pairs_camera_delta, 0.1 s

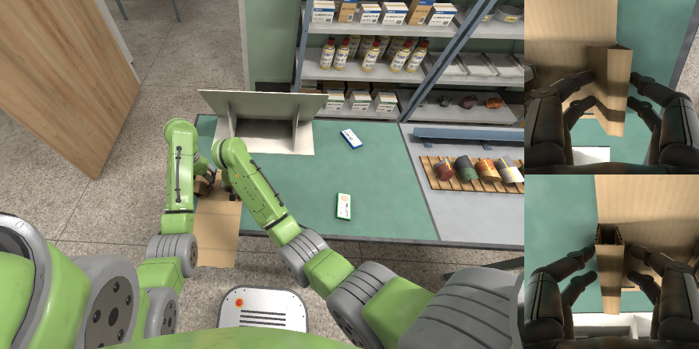R -80 42 814, 1 38 93, -100 -4 3, 43, tips 18 -29 147, 18 30 147, -18 29 147, -18 -29 147. L -220 26 815, 0 53 85, -100 -6 3, 40, tips 18 27 146, 18 -29 147, -18 -28 147, -18 28 147. Base. Head 4 58. Camera 1594, 0 -53 -85

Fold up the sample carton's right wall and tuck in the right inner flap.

R: position x=+2 y=+5 z=+7 rotation rx=+0.0 ry=+1.0 rz=-0.6 grip=+5 thumb thumb_x=+0 thumb_y=+0 thumb_z=+0 index index_x=+0 index_y=+6 index_z=+2 middle middle_x=+0 middle_y=+0 middle_z=+0 ring ring_x=+0 ring_y=-1 ring_z=+0 | L: position x=+0 y=+1 z=+2 rotation rx=-0.4 ry=-0.6 rz=+0.3 grip=-14 thumb thumb_x=+0 thumb_y=-6 thumb_z=-1 index index_x=+0 index_y=+9 index_z=-2 middle middle_x=+0 middle_y=+9 middle_z=-2 ring ring_x=+0 ring_y=-8 ring_z=-2 | base forward=+0 left=+0 turn_left=+0.0
